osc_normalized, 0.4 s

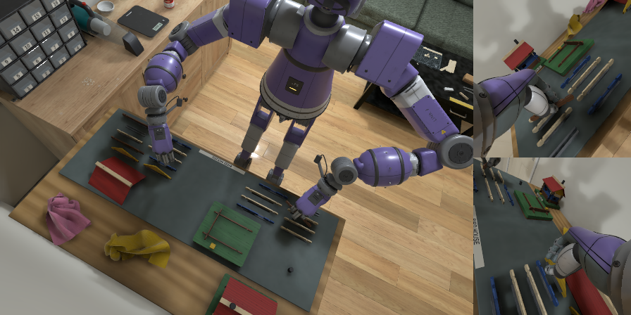R 400 -285 83, 7 6 -100, 76 64 9, 13, tips 15 33 124, 24 61 126, 6 60 125, -10 40 66. L 350 199 67, 6 -2 -100, -94 33 -7, 0, tips 14 -40 124, 24 -54 126, 6 -55 125, -10 -41 57. Base. Camera 739 54 970, -46 -13 -88, -45 89 11

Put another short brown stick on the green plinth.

[-0.272, -0.609, -0.053, 0.004, 0.010, -0.490, 0.73, 0.000, 0.000, 0.000, 0.000, 0.000, 0.000, 0.000, 0.000, 0.000, 0.000, 0.000, 0.000, 0.378, -0.288, 0.050, 0.007, 0.009, -0.727, 0.99, 0.000, 0.000, 0.000, 0.000, 0.000, 0.000, 0.000, 0.000, 0.000, 0.000, -0.010, -0.009, 0.000, 0.000, 0.000]
